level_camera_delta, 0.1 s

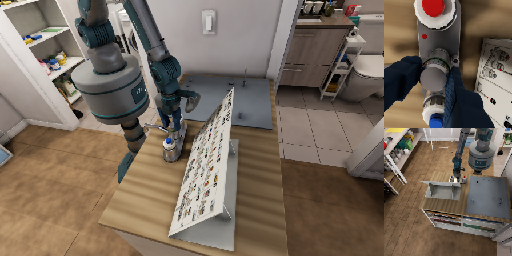R -105 519 541, 0 100 0, 91 0 -42, 34. Base. Camera 615, -6 70 71, 100 8 0

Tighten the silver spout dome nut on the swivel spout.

R502500500499506500487 B500500500
